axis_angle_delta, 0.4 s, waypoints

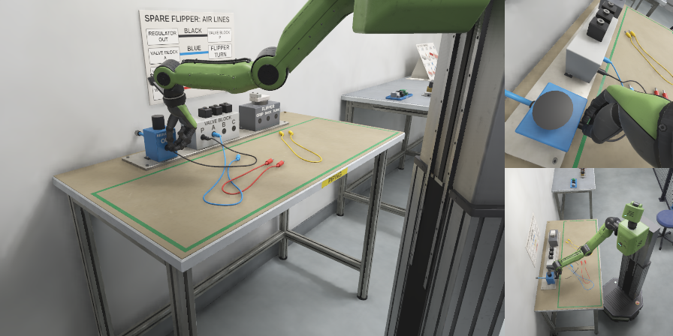R 580 -348 911, 39 22 -90, -63 -65 -43, 0, tips 16 41 122, 23 56 124, 6 56 124, -10 43 56. Base. Camera 278 670 1245, 5 -93 -37, -100 -5 -1

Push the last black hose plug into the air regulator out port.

position: -0.2 0.3 -0.3; rotation: 0.70 0.61 0.39 0.3; thumb: 0.0 0.1 0.0; index: -0.1 -0.1 0.0; middle: -0.1 -0.2 -0.1; ring: 0.0 -0.2 0.4
base: 0.0 0.0 0.0
